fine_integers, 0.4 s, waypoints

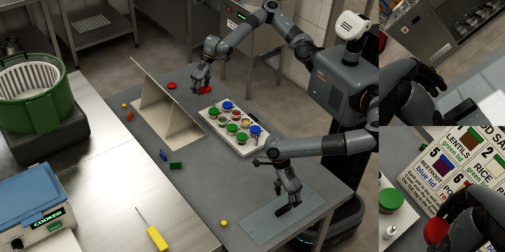R 548 -386 122, 0 -1 -100, 92 40 0, 44, tips 17 16 124, 26 76 125, 6 76 125, -14 43 56. L 549 308 85, 1 0 -100, 14 -99 0, 50, tips 16 -13 123, 27 -80 125, 6 -80 125, -13 -40 66. Base. Camera 1240 1019 1349, -29 -67 -68, -90 43 -3
54762,-38604,12177,17221,26194,-33,4398,1685,1577,12373,2620,7612,12456,560,7637,12482,-1353,4257,5640,54923,30808,8482,31305,2234,91,4989,1630,-1338,12322,2653,-7963,12460,560,-7990,12471,-1310,-4010,6645,0,0,0

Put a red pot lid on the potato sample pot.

48197,-24574,12404,14095,28039,46,2868,1763,2493,12272,2621,7078,12388,560,7229,12385,-1341,4248,5648,54899,30815,8496,31301,2231,102,5009,1637,-1306,12324,2646,-7983,12461,560,-7962,12499,-1331,-4019,6595,-7,-1,-3
